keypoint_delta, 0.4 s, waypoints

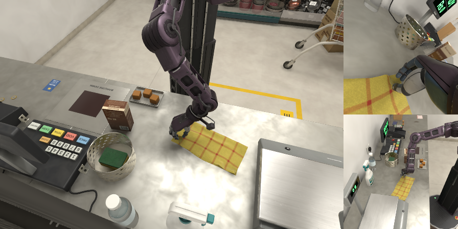R 14 685 432, 0 100 0, -98 0 -19, 14, tips 13 26 105, 18 52 105, 4 53 105, -10 53 103, -23 55 92. Camera 717, -2 78 62, 100 3 0

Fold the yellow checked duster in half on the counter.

R500462500505500502496500500t500501500i500500500m500500500r500500500l500500500
